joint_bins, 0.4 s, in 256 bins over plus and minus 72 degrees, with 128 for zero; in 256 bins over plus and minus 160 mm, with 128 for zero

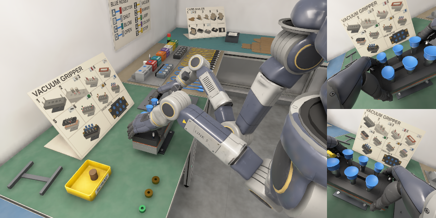R joints -22 24 60 103 18 -95 -32, 479 -257 907, 2 33 -94, 100 6 4, 96, tips 15 -9 124, 21 103 125, 4 101 127, -12 101 122, -28 96 107. L joints -86 38 63 91 -37 -67 27, 468 -98 901, 3 -25 -97, -100 -8 -1, 96, tips 15 7 124, 22 -106 124, 4 -103 126, -12 -103 122, -28 -100 105. Torso joints 615. Base. Camera 194 401 1411, 32 -75 -57, -92 -40 0

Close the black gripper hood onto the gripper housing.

128 128 128 128 128 128 128 255 128 118 123 128 141 122 128 137 125 128 138 125 128 138 122 128 128 128 128 128 128 128 254 128 140 123 128 119 123 128 119 125 128 120 125 128 119 122 128 128 128 128
